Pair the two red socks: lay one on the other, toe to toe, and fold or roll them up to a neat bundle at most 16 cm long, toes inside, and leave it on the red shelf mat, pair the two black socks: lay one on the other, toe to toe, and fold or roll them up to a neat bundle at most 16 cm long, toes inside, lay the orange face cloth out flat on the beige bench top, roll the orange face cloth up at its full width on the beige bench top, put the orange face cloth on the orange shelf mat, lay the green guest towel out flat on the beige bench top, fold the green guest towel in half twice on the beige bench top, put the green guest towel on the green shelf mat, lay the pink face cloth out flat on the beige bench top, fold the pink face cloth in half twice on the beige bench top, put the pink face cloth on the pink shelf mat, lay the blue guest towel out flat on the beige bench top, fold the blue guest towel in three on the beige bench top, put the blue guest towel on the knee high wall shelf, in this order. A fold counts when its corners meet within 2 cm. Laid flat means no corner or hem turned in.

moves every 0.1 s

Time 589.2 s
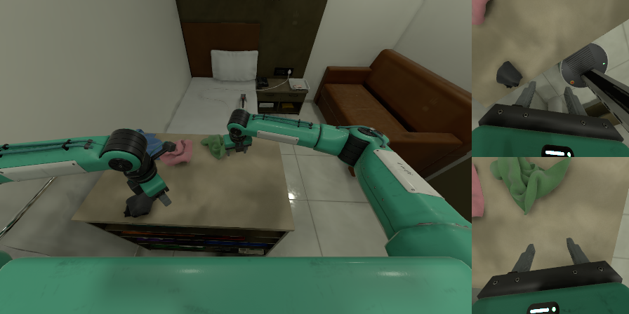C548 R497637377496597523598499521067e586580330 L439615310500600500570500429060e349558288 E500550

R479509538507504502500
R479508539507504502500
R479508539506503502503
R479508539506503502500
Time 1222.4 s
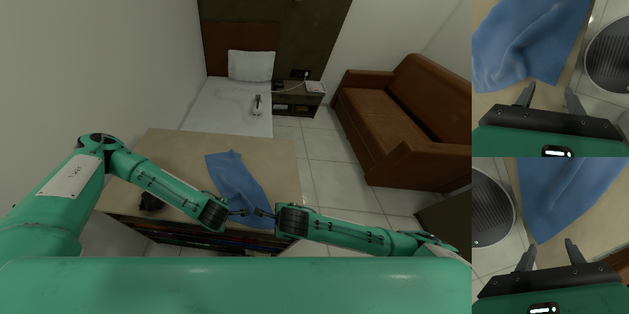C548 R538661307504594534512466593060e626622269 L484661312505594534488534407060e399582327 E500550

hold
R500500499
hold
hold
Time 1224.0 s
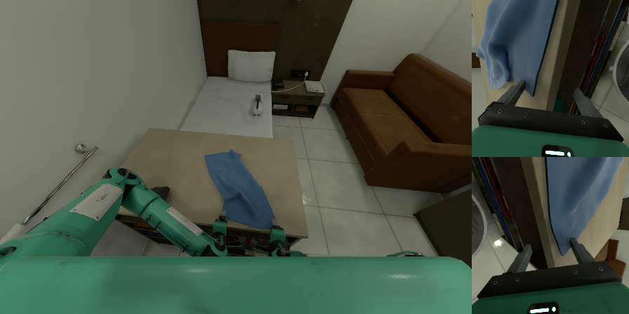C548 R536679301509574566509433574080e623629257 L483681309508574566490567426102e403609316 E500550

R500503499
hold
hold
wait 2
R500500496499500500495 L499501496499500500492
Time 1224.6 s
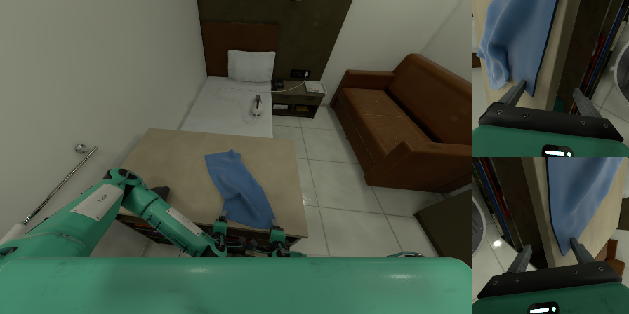C548 R536680302509574567510432573081e623629257 L483682309508574567491568427099e403610315 E500550

R499500494499500500491 L498500493499500500486
R499500492 L498499490
R499501492498500500495 L498501489498501500491
R499501492 L498500490
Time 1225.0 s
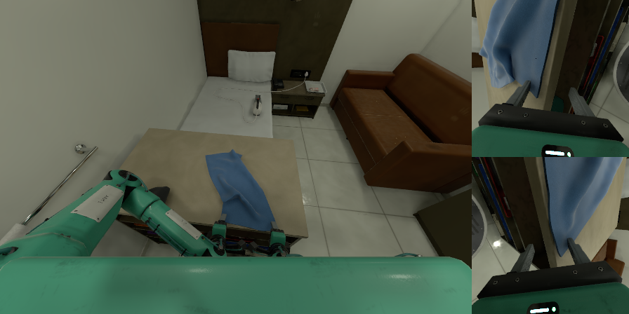C548 R536679300509573567510432573069e623629256 L483680307509573568491568428080e403611315 E500550

R499501491498500500495 L498501490498500501491e495507494
R500500491 L498500490
R500501491499500499494 L497501490497500501491
R500501491 L498500491e496504495
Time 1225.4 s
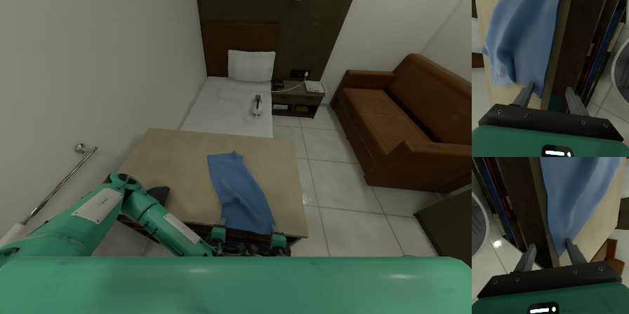C548 R536678297509573568509432573061e623630254 L483679304509573568491568428065e402613313 E500550

R499501491498500500495 L498501490498500500491e494507491
R499500492 L498500490498500500500e496506493
R499501492 L498501490
L498501493
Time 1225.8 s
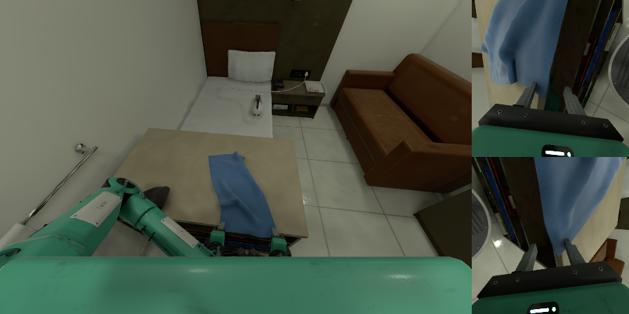C548 R535678295509573567510432573057e623630253 L483678301509573568491568427057e401615310 E500550

hold
hold
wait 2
R500501498499500500497 L499501499499500501497
R501497503499500500507 L500498503
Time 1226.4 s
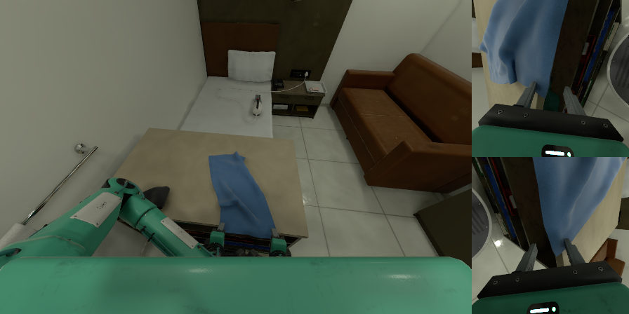C548 R535678294509574567510432573055e623630253 L482678300509574567490568427056e401615310 E500550

R502493508499500500490 L501494507499500500490
R502490514499500500492 L502491514
R501490516499500500478 L502491516499500500480
R500491508 L500491508
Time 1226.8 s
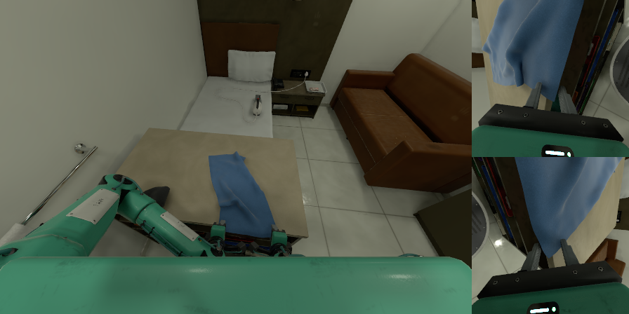C548 R536674299508575566510433574032e623629256 L483675305508574567490567426026e400612312 E500550

R500492498500500500480e500498504 L499492497500500500490
R499494493 L499494492500500500486
R499494495501500500494 L499497493500500500492
R499498494501500500494 L499499495500500500494
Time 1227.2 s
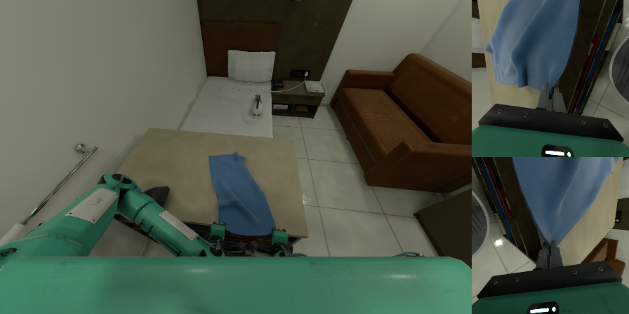C548 R536672298508575566510434574005e624629256 L483672304508574566490567426007e399612312 E500550

R499500495 L499500496
R500501497
L499500498
hold
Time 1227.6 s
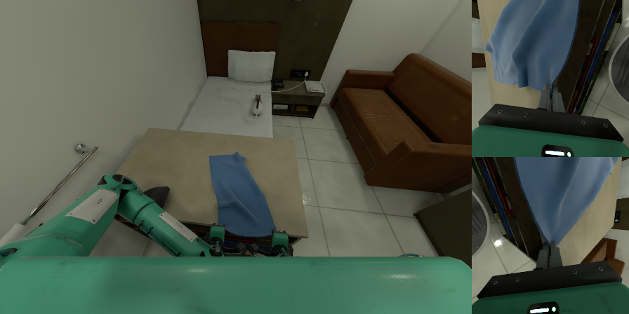C548 R536672297508574567510433573004e624629255 L482672303509574566490567426005e399613312 E500550

hold
hold
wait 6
R500495502 L501494503
R500490505499500500500 L501489506499500500500e500490507
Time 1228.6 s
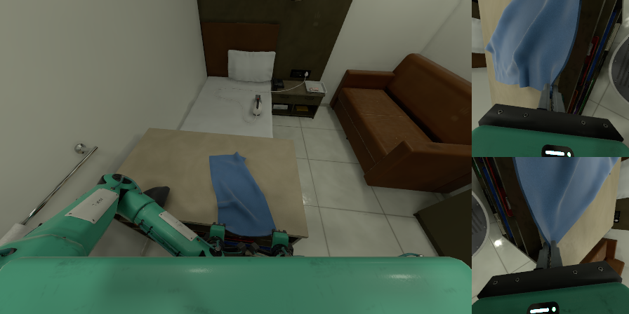C548 R536671297508574567510433574004e624629256 L483672303509574566490567426004e399612312 E500550

R501487508494500500500 L500486509495500501500
R502485509490500501500 L500484509491500501500
R501483509488500501500 L500483509488500501500
R501482508488500501500 L501483508488500501500
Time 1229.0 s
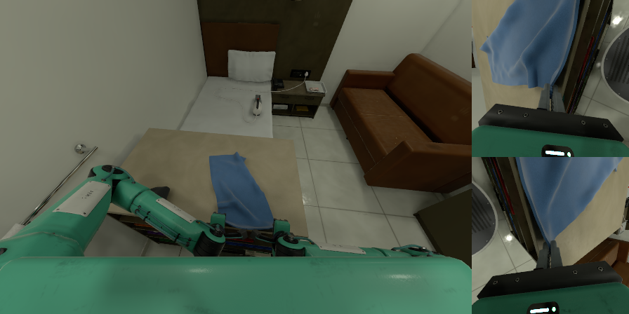C548 R537665301507583555510445583004e624627260 L483664308507583555489555417004e397605316 E500550

R501483508488500502500 L501483508488500502500
R501483509488500502500 L501482509488500502500
R502479515491500501500 L501479515491500501500
R503475521494500500500 L502476521494500500500e494474510
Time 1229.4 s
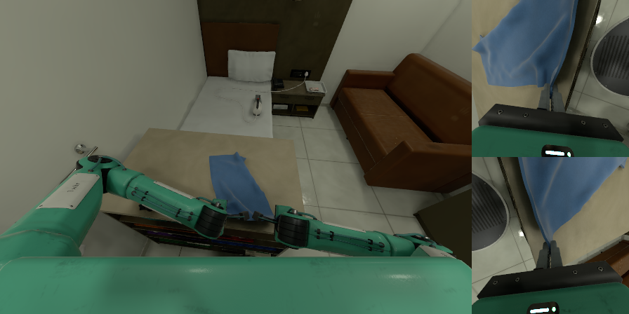C548 R537658306505590542511457590004e624624267 L483657312505590543488543410004e393597319 E500550

R503474523496500500500 L502474524495500500500
R503474524496500501500 L502474524495500501500
R504474524495500501500 L502474524496500501500
R504473524496500500500 L502473524497500500500
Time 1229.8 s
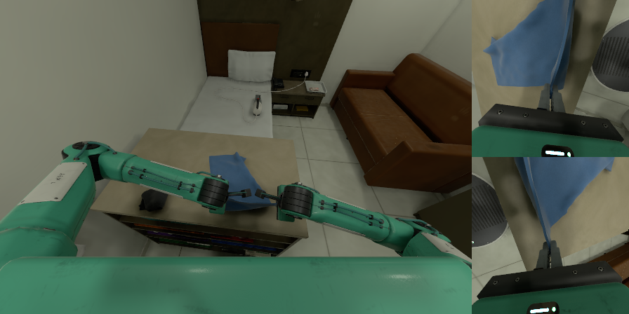C548 R539645318504594535511465593004e623620276 L485645324504593535488536407004e392586323 E500550

R503470526500500500500 L502469526500500500500
R503466529504500499500e498484526 L503465528504500500500
R503464529506501499500e504470533 L504464529506500499500
R503463529506501499500e508460535 L504463529506500499500
